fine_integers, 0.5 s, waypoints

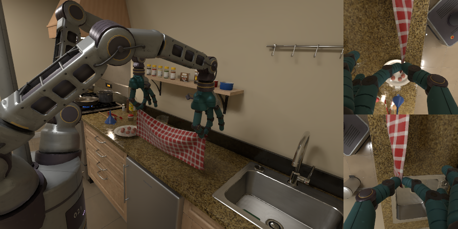R 730 259 298, 9 8 -99, 70 70 12, 0, tips 0 -14 233, 37 124 232, 0 14 236, -37 124 232. L 321 671 303, 3 3 -100, -70 -71 -4, 0, tips 0 17 232, 37 -124 232, 0 -8 235, -37 -124 232. Camera 541 -620 669, 2 95 -31, 100 0 7
72963,25943,29784,11829,28540,1669,25,0,-1422,23296,3685,12407,23209,0,1433,23601,-3685,12443,23213,32051,67108,30344,-28684,11763,-226,0,0,1656,23179,3685,-12433,23224,0,-810,23475,-3685,-12446,23203

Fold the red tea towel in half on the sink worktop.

72978,25967,29772,11821,28517,1645,0,0,-9,22719,3685,12434,23211,0,-560,22734,-3685,12433,23189,32063,67124,30353,-28683,11763,-225,0,0,515,22718,3685,-12408,23234,0,958,22660,-3685,-12446,23201
